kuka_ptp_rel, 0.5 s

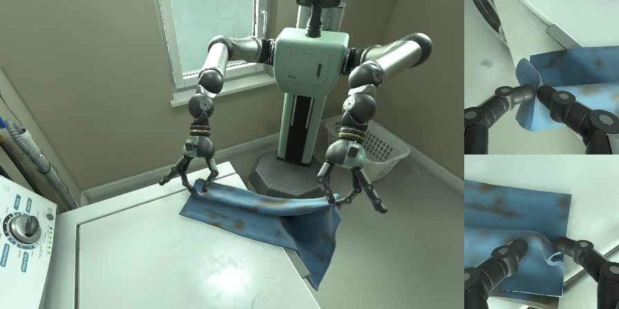R joints 112 14 -123 44 -42 20 -149, 885 -166 959, 65 19 -73, 27 -96 -2, 25, tips 0 -22 145, 23 100 132, 0 20 146, -23 103 129. L joints 124 20 -125 63 -48 6 -133, 847 198 1018, 73 -3 -69, -5 -100 -1, 1, tips 0 5 141, 23 -103 129, 0 -14 143, -23 -103 128. Torso joints 540. Camera 1307 128 1537, -68 -29 -67, -37 93 -3

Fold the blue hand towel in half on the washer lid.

R: PTP_REL {A1 3.06, A2 -3.77, A3 -0.97, A4 -1.95, A5 -8.45, A6 0.88, A7 4.91}
R: GRIP(24.7)
L: GRIP(0.0)
